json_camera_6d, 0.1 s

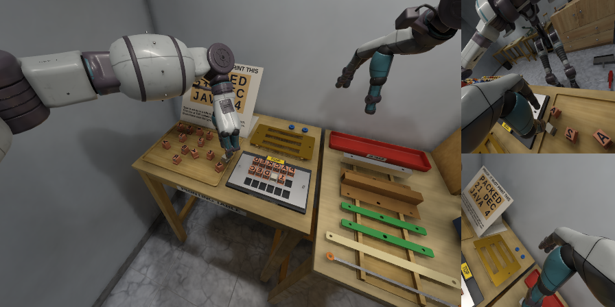R 343 -165 489, 0 70 72, -5 -71 70, 119, tips 21 -14 152, 30 130 154, 6 130 154. L -14 -17 582, 1 70 71, -37 -66 65, 14, tips 22 -34 153, 23 -83 155, 8 -54 93. Base. Head -3 46. Camera 490, 0 -70 -72
{"right": {"position": [0.343, -0.165, 0.489], "rotation": [-0.999, 0.037, -0.034, -0.050, -0.714, 0.698], "gripper": 0.119, "thumb": [0.021, -0.014, 0.152], "index": [0.030, 0.130, 0.154], "middle": [0.006, 0.130, 0.154]}, "left": {"position": [-0.014, -0.017, 0.582], "rotation": [-0.928, 0.275, -0.252, -0.373, -0.658, 0.655], "gripper": 0.014, "thumb": [0.022, -0.034, 0.153], "index": [0.023, -0.083, 0.155], "middle": [0.008, -0.054, 0.093]}, "base": [0.000, 0.000, 0.000], "head": [-0.050, 0.800]}

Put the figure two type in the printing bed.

{"right": {"position": [0.343, -0.165, 0.490], "rotation": [-0.999, 0.036, -0.035, -0.050, -0.714, 0.698], "gripper": 0.119, "thumb": [0.021, -0.013, 0.152], "index": [0.030, 0.130, 0.154], "middle": [0.006, 0.130, 0.155]}, "left": {"position": [-0.025, -0.021, 0.586], "rotation": [-0.978, 0.154, -0.143, -0.210, -0.701, 0.681], "gripper": 0.014, "thumb": [0.022, -0.034, 0.153], "index": [0.023, -0.082, 0.155], "middle": [0.008, -0.054, 0.093]}, "base": [0.000, 0.000, 0.000], "head": [-0.050, 0.800]}
